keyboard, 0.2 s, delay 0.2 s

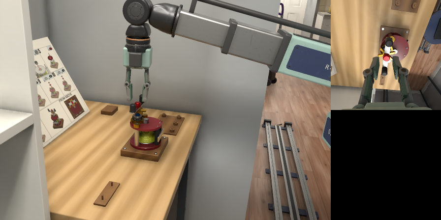R -65 300 873, 0 100 0, 100 0 -7, 30. Base. Camera 466, 2 36 93, 100 -4 0

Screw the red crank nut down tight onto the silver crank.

> d1 f3
